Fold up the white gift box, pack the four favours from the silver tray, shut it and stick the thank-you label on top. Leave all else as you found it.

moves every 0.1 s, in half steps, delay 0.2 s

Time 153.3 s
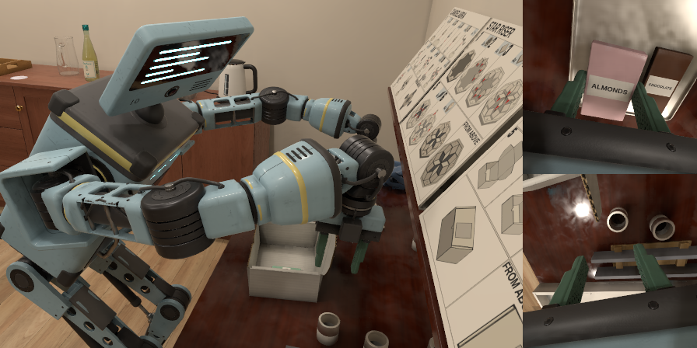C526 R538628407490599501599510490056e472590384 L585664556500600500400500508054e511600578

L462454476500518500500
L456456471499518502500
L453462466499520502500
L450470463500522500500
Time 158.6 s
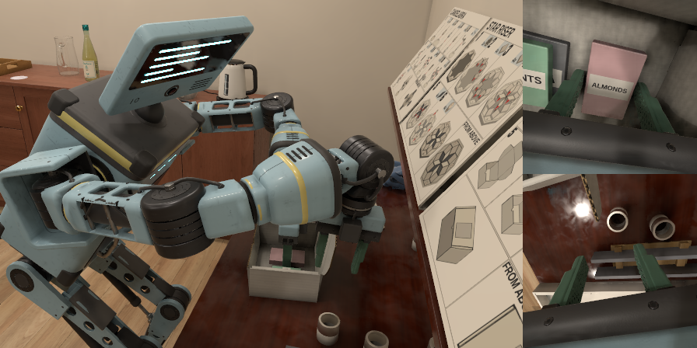C526 R538628407490599501599510490056e472590384 L522672471500600500511500599061e514597545

L500462500
L499456502
L500452503
L501448506e492468509
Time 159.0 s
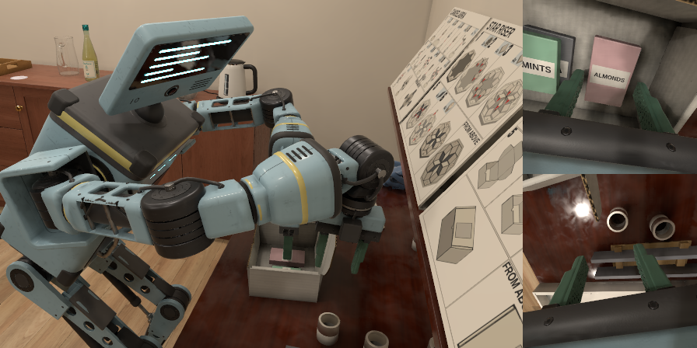C526 R538628407490599501599510490056e472590384 L522665471500600500511500599061e514594546

L498446512502498501500
L496452523502494501500
L496462536500490500500
L496476551500488500500
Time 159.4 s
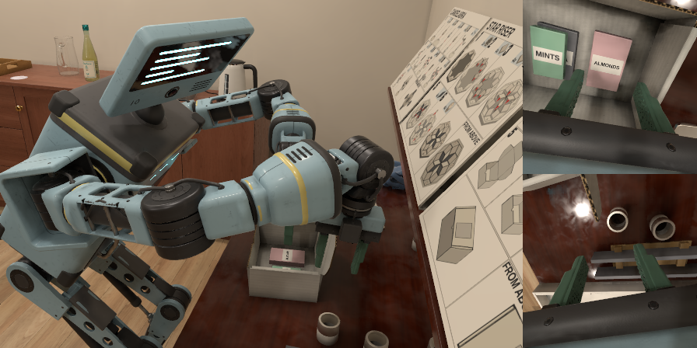C526 R538628407490599501599510490056e472590384 L522656472500600500511500599061e512588548

L496486564500484500500
L499490570500480500500
L504492573500476500500e486488569
L509494570500474503500
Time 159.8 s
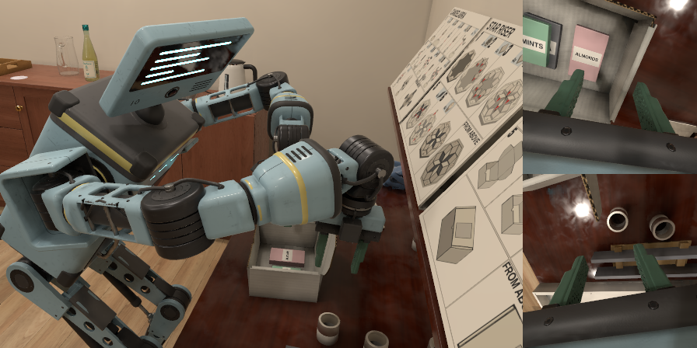C526 R538628407490600501599510490056e472590384 L521648481500600500503500600061e511584559

L510494563500470503500
L515496557502466501500
L518496554501464498500
L522496555500462500500
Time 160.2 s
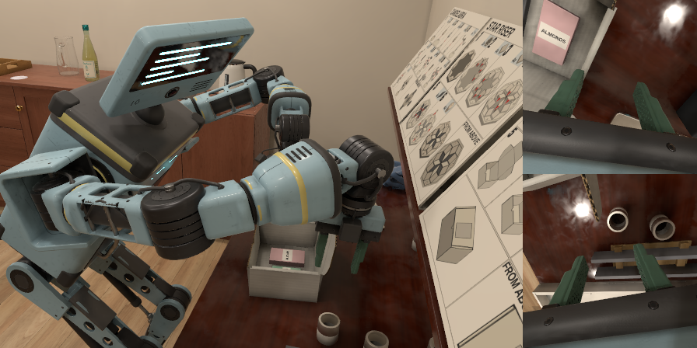C526 R538628407490600501599510490056e472590384 L523646498500600500482500598061e508583573

L522496558500462500500e480496546
L522496558500462500500
L525496555500462500500
L532498553500462500500
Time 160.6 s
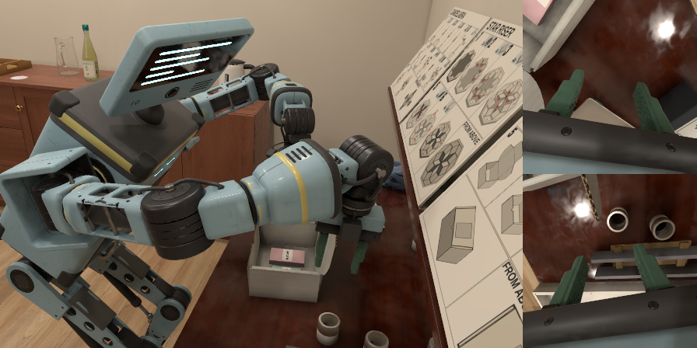C526 R538628407490600501599510490056e472590384 L527646510500600500455500589061e505583583

L541502557502462501500
L545504561502462501500e486504530
L551506564500460500500
L557504563501462498500
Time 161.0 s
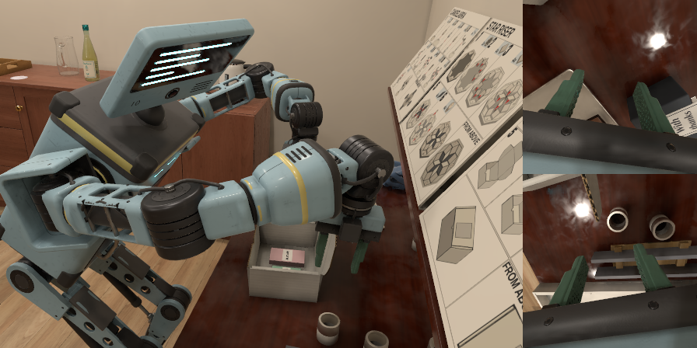C526 R538628407490600501599510490056e472591384 L534645522500600500432500573061e501584592

L560506563501464498500
L559506560500464500500
L555508559500464500500
L553516555501466498500e499506504
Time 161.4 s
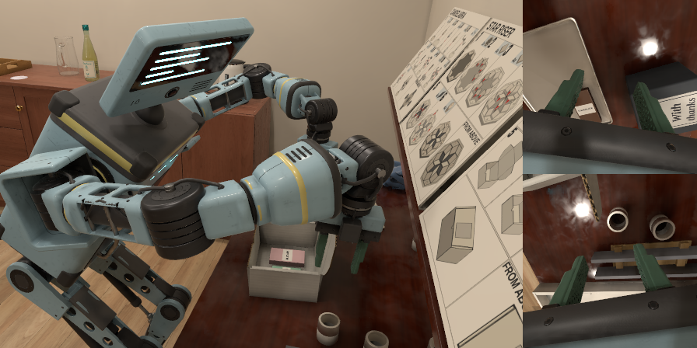C526 R538628407490599501599510490056e472590384 L545646535500600500414500551061e499586597

L553526552501470498500
L550534547500472500500
L545544540500474500500
L537546534501478498500
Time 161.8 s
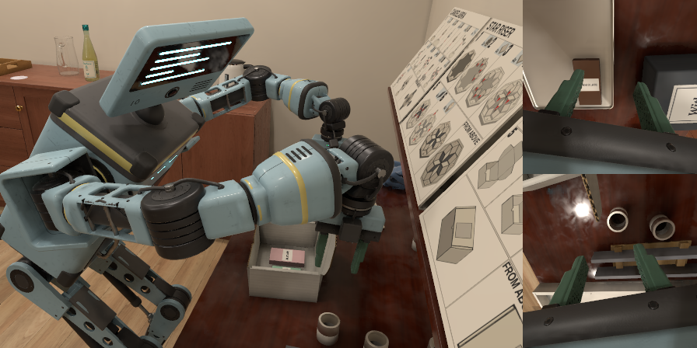C526 R538628407490600501599510490056e472590384 L557650548500600500404500528061e499589598

L530546530501482498500
L522542524501486498500
L514536514500492500500
L508530506498496499500
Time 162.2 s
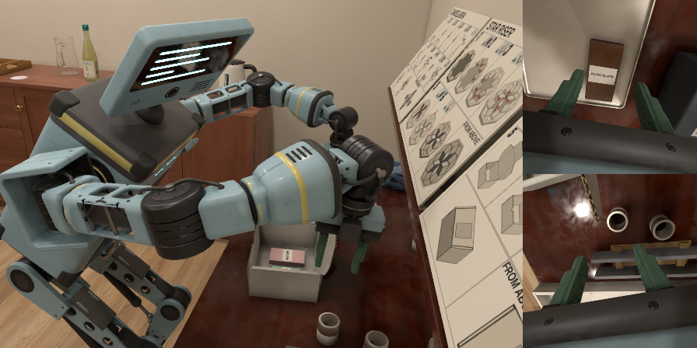C526 R538628407490600501599510490056e472590384 L565659555500600500401500511061e501594597

L503528503
L500526503
L500522500
L500518500
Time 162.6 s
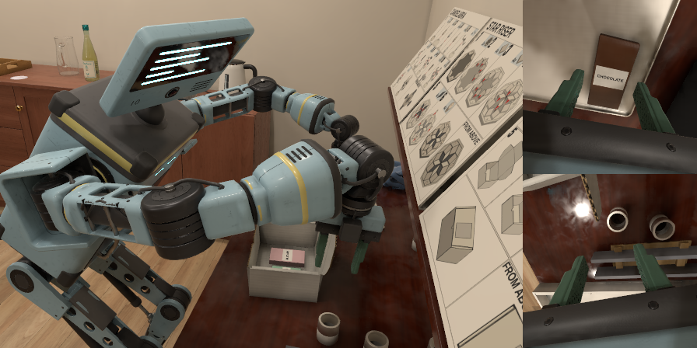C526 R538628407490600501599510490056e472590384 L567666558500600500400500506061e502597597

L500516500
L500514500
L500514500
L502510501e504496495
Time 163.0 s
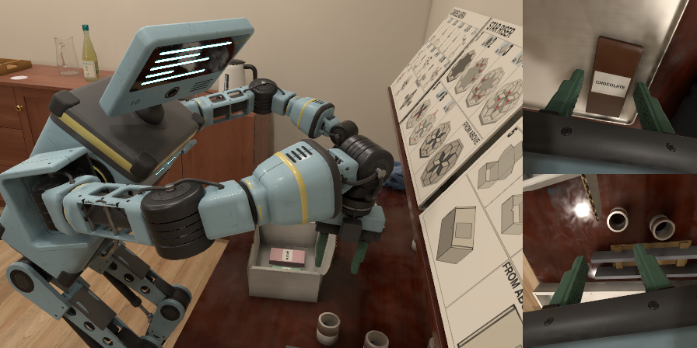C526 R538628407490599501599510490056e472590384 L567670558500600500400500507061e503599597

hold
hold
hold
hold
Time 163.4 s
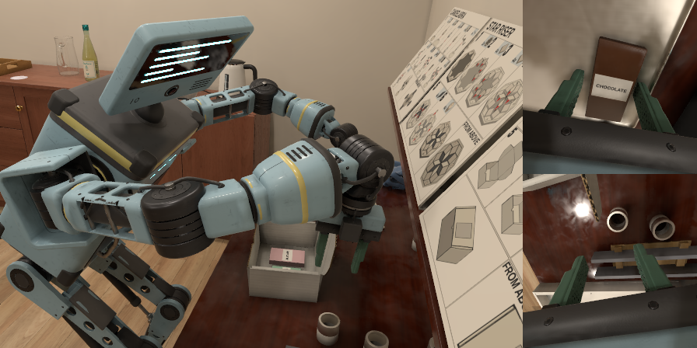C526 R538628407490600501599510490056e472590384 L568672558500600500400500507061e503599596

L500498500500500500496
hold
L500500500500500500496
hold
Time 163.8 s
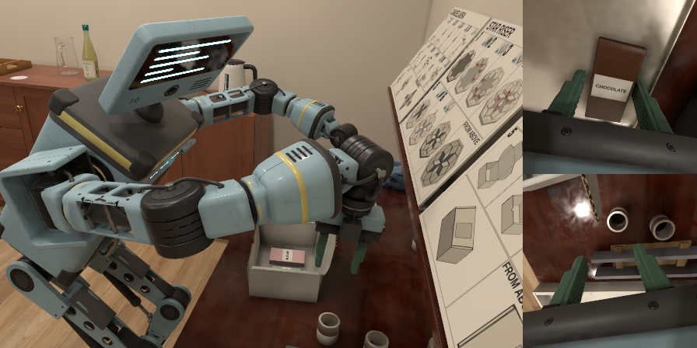C526 R538628407490599501599510490056e472590384 L568673558500600500400500507058e503599596

L500500500500500500496
hold
L500500500500500500496
hold
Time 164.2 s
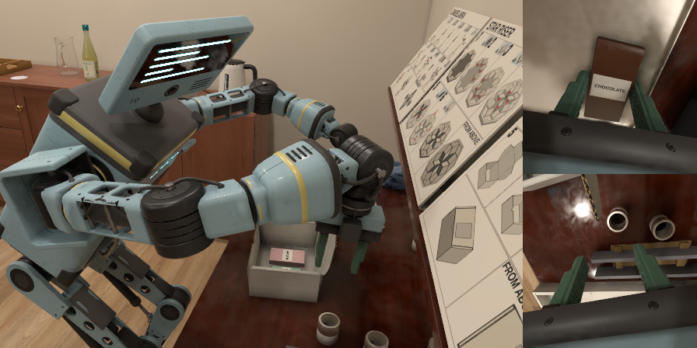C526 R538628407490599501599510490056e472590384 L568673558500600500400500507050e503599596

L500500500500500500496
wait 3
L498490499
L498478499
L498472499
L498472499
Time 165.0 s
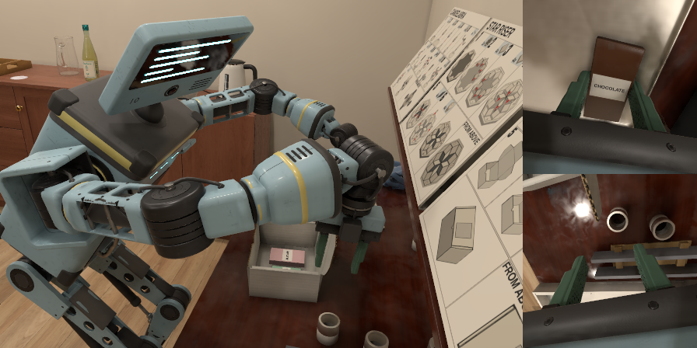C526 R538628407490599501599510490056e472590384 L567672558500600500400500507047e503599596

L500470497
L500470497500502500500
L495468493502504501500
L488464490500508500500
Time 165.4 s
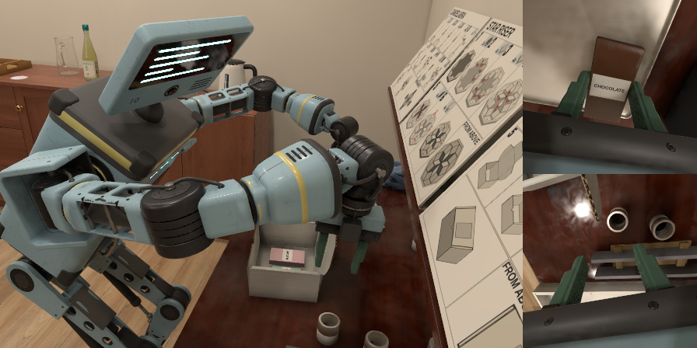C526 R538628407490599501599510490056e472590384 L567666557500600500400500507047e502596597

L481458482500512500500
L476454475500516500500
L472448468500520500500
L470450467500522500500
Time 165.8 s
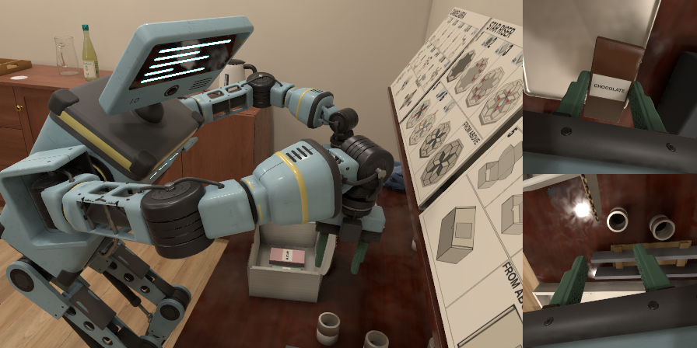C526 R538628407490599501599510490056e472590384 L565658555500600500401500512047e501593597

L467460465502524501500
L465470461500528500500e497478495
L458484454499530502500
L452492452499530502500
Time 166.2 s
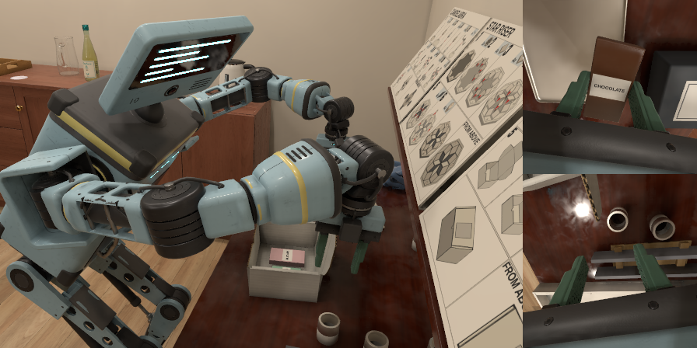C526 R538628407490599501599510490056e472590384 L559648548500600500404500528047e499589598

L444496445500532500500
L441496443500534500500
L439496439500534500500
L442498436499534502500e508486478
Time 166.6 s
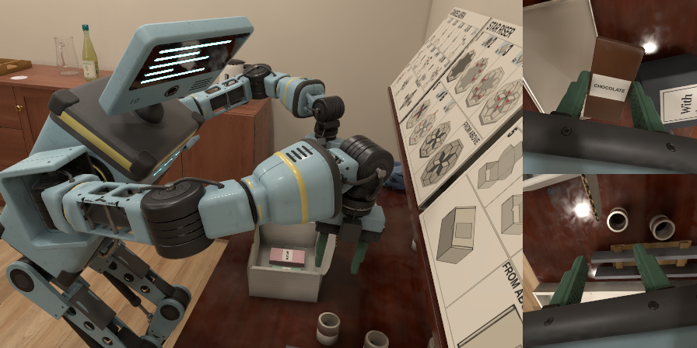C526 R538628407490599501599510490056e472590384 L548646538501600500413501549047e499586597

L443498437500536503500
L448496438502536501500
L456498440500536500500
L467502443499538502500
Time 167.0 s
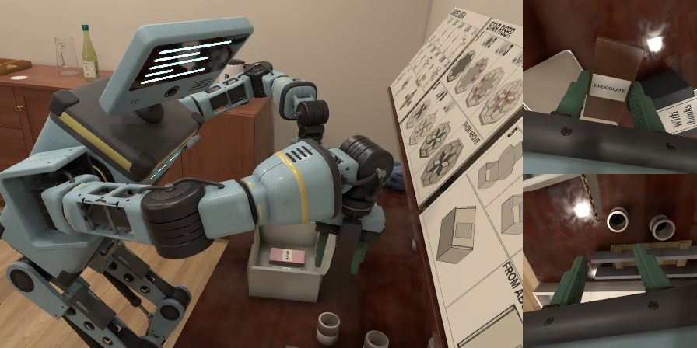C526 R538628407490599501599510490056e472590384 L536645524500600500429500570047e501584593

L474504447499538502500e515494463
L477504447500536500500
L480504446500536500500
L481504445500536500500
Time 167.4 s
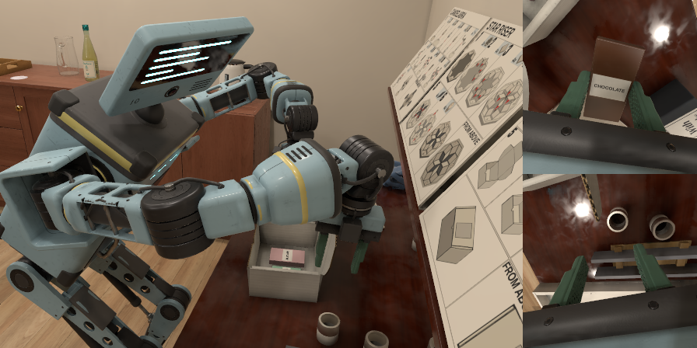C526 R538628407490600501599510490056e472590384 L529645513500600500448500585047e504583585

L482502443497536500500
L482502446498534499500
L485504443500532500500e511496449
L489504439500530500500
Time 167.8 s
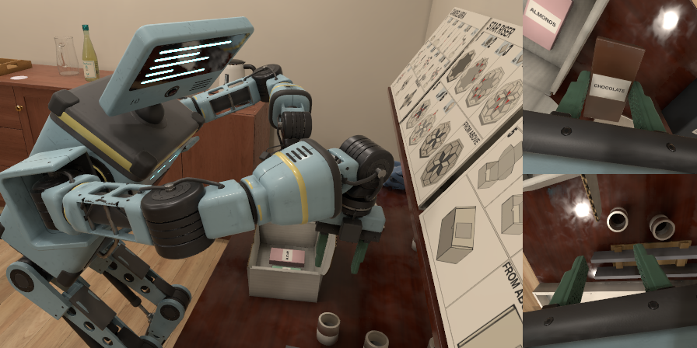C526 R538628407490599501599510490056e472590384 L524646500500600500476500597047e508583575

L495506434500526500500
L500510432500522500500
L502518432500518500500
L502528439498514499500
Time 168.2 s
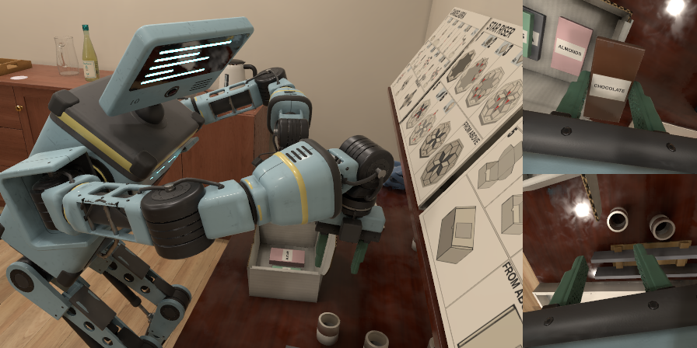C526 R538628407490599501599510490056e472590384 L521647489500600500496500600047e511583563

L503540453498510499500
L503546469498506499500e504520467
L503548481
L505544488
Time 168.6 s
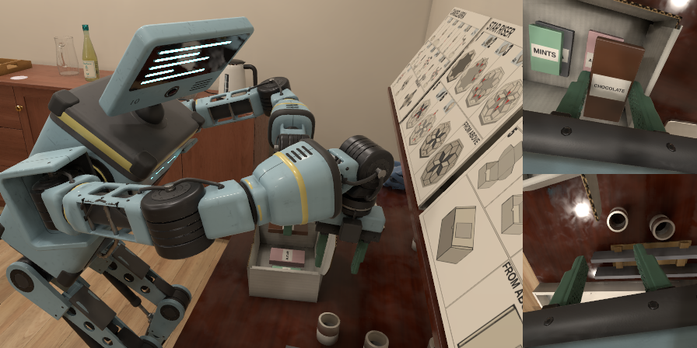C526 R538628407490600501599510490056e472590384 L522653474500600500510500600047e513588550

L504540493
L500536497
L500528500500500500500
L500522500
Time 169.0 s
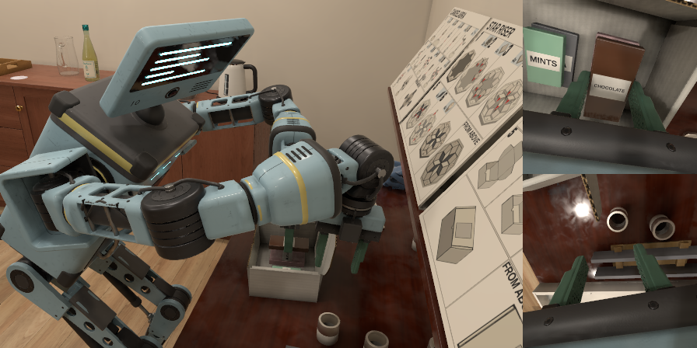C526 R538628407490600501599510490056e472590384 L522662471500600500511500599047e513592546

L500518500
L499518502
L499516502
L499514502
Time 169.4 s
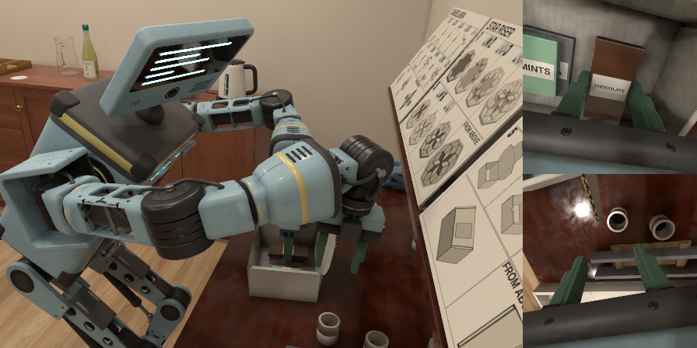C526 R538628407490600501599510490056e472590384 L522668471500600500511500599047e514595545

hold
hold
L498512499502500501514
L498512499502500501511
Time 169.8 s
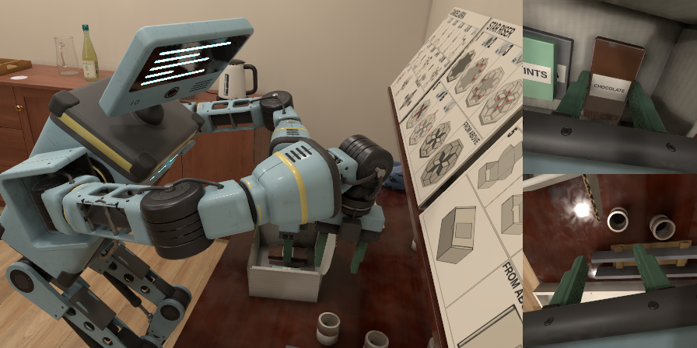C526 R538628407490600501599510490056e472590384 L522669471500600500511500599047e514596545

L500508500
hold
L500496500
L498488499
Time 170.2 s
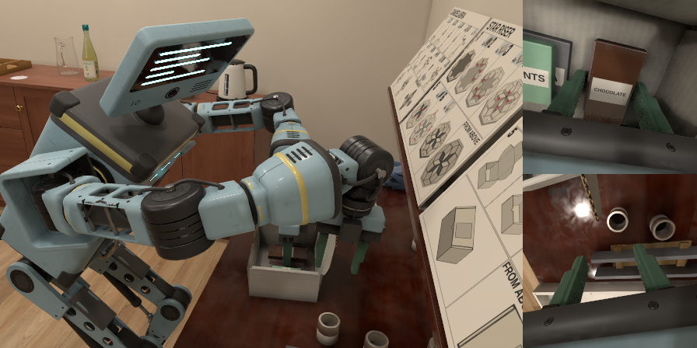C526 R538628407490599501599510490056e472590384 L522671471500600501511499599058e514597545

L497480500
L497474500
L497470503
L497466503500498500500e495474506
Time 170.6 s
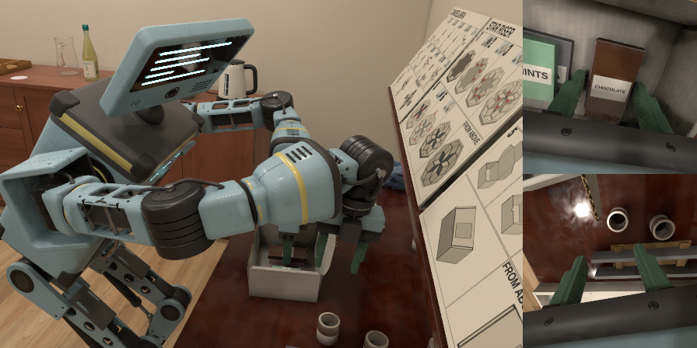C526 R538628407490599501599510490056e472590384 L522669471500600500511500599058e514596545

L497464503
L496460505500496500500
L496454507500496500500
L498448509500494500500
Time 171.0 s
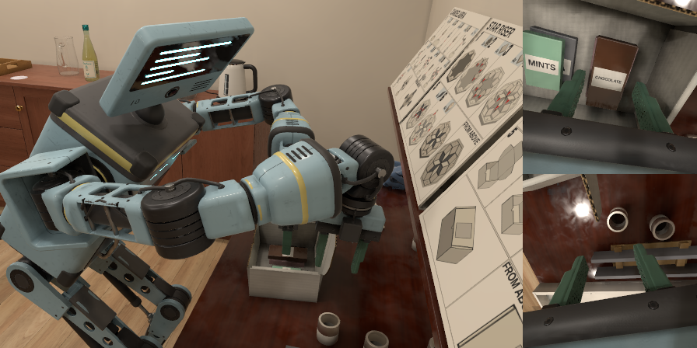C526 R538628407490600501599510490056e472590384 L521661471500600500510500600058e513591546

L499446510500492500500
L500450516500488500500
L502458520500482500500
L504468524500478500500
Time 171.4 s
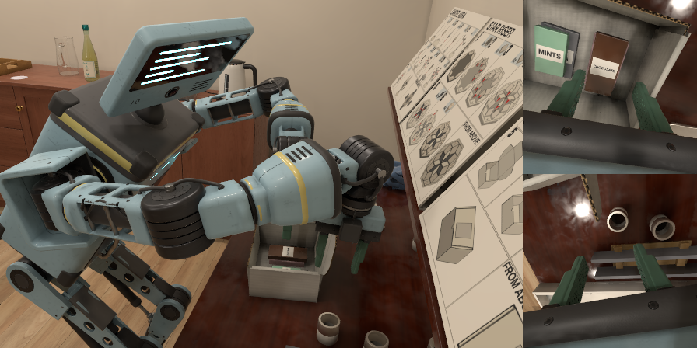C526 R538628407490599501599510490056e472590384 L521651473500600500505500600058e512586549

L505474528500474500500
L503480534500470500500e492480532
L505482538500466500500
L506484536500466500500
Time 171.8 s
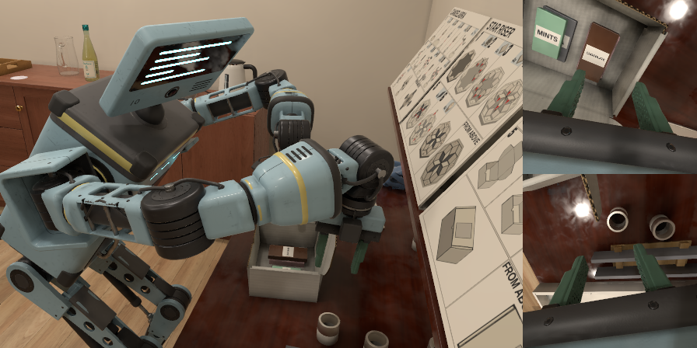C526 R538628407490599501599510490056e472590384 L521643478500600500489500599058e511582554

L506486536502466501500
L506484536502464501500
L506482536500464500500
L508482538500464500500e487482534
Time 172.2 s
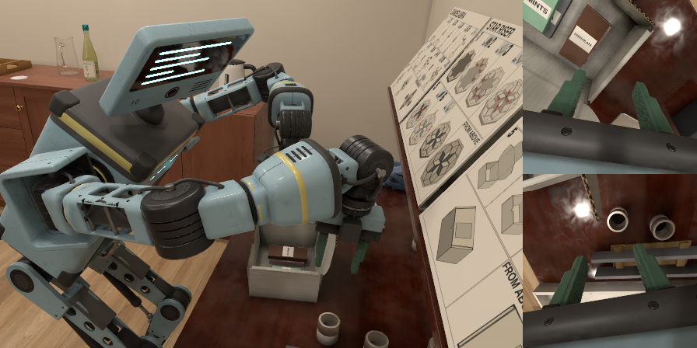C526 R538628407490600501599510490056e472590384 L523640486500600500465500594058e509578562

L510484537499464502500
L513486537500464503500
L518488538502462501500e498514530
L520490535502462501500
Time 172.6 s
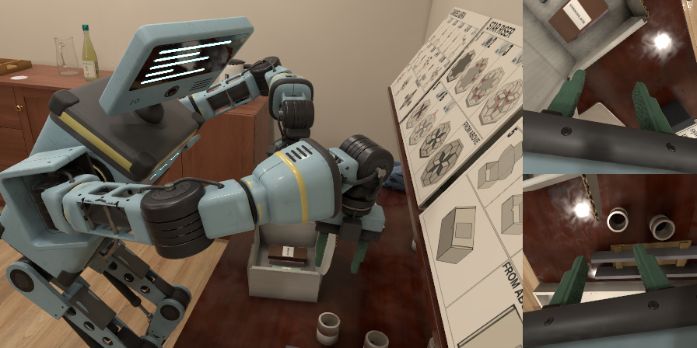C526 R538628407490600501599510490056e472590384 L524636494500600500441500581058e506575569

L520492535502462504500
L520490535502462504500
L519492534502464501500
L519492534502464501500
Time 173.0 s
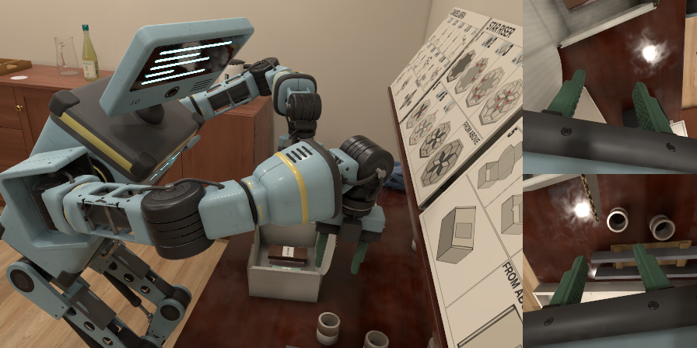C526 R538628407490599501599510490056e472590384 L528634501498600500423499564058e506577575

L517490533503464503500
L520488529503466503500
L522490526500466503500e501514514
L531490516502466504500
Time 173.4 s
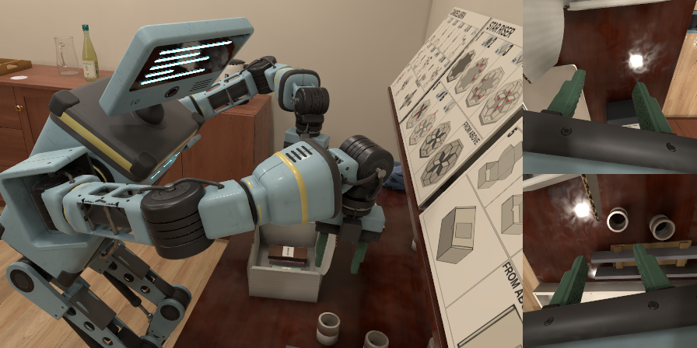C526 R538628407490600501599510490056e472590384 L532632509496600501407496537058e504577580

L541492503503468505500
L546494492503472505500
R500500500 L544496488502474504500
R499500507500502500500 L534496484503480503500
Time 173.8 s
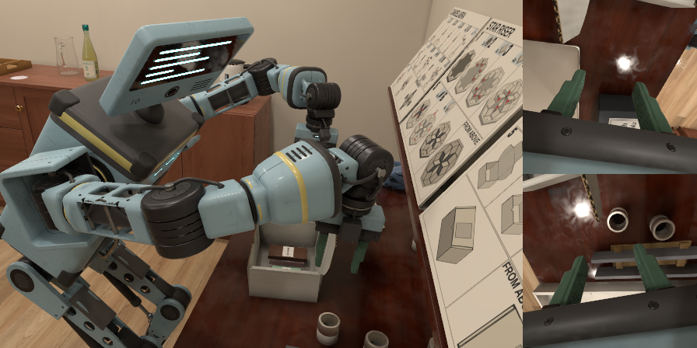C526 R538628407490600501599510490056e472590384 L539629513493600501401493513058e505579579

R498502514498504499500 L524496481502486501500
R499504520498506499500 L512498479
R499504523500506500500 L502500478500498500500
R500502528499506502500 L498502477
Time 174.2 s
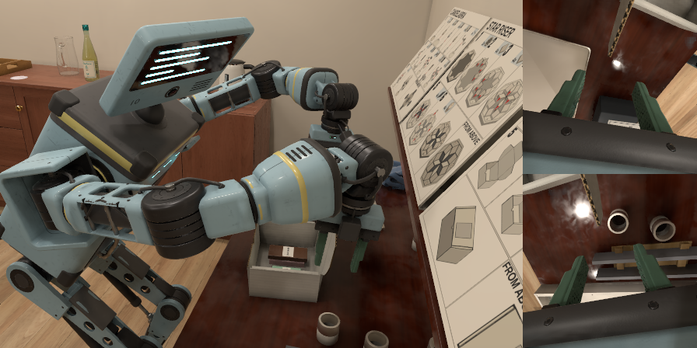C526 R538628408490600501599510488056e472590384 L546629509490599501401490497058e507579572

R500502528499506502500 L498502477
R498502530500506500500 L498502477
R497504529500508500500 L497502479
R498504527500508500500 L497502479
